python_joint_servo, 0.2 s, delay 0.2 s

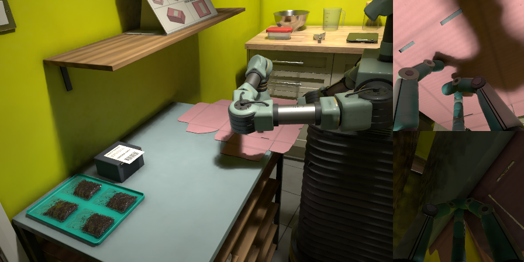R joints 40 26 -43 53 -50 98 42, 545 -98 771, 2 93 38, 0 -38 93, 0, tips 0 -5 146, 5 3 146, -4 3 147. L joints 84 21 -74 110 -138 132 40, 431 53 817, -1 -1 -100, 100 1 -1, 47, tips 0 -21 119, 31 -19 146, -33 -19 146. Torso joints 186. Base. Camera 81 1142 1413, 45 -75 -48, -88 -47 -8
right.servo_j([0.703, 0.453, -0.758, 0.923, -0.877, 1.713, 0.740])
right.gripper.move(0.000)
right.move_thumb(0.000, -0.005, 0.146)
right.move_index(0.005, 0.003, 0.146)
right.move_middle(-0.004, 0.003, 0.147)
left.servo_j([1.470, 0.372, -1.292, 1.923, -2.412, 2.298, 0.703])
left.gripper.move(0.047)
left.move_thumb(0.000, -0.021, 0.119)
left.move_index(0.031, -0.019, 0.146)
left.move_middle(-0.033, -0.019, 0.146)
torso.move(0.186)
base.move(0.000, 0.000, 0.000)

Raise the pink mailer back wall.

right.servo_j([0.719, 0.447, -0.756, 0.929, -0.873, 1.696, 0.761])
right.gripper.move(0.049)
right.move_thumb(0.000, 0.024, 0.123)
right.move_index(-0.031, -0.018, 0.109)
right.move_middle(0.033, -0.019, 0.107)
left.servo_j([1.465, 0.370, -1.307, 1.926, -2.425, 2.296, 0.708])
left.gripper.move(0.048)
left.move_middle(-0.034, -0.019, 0.148)
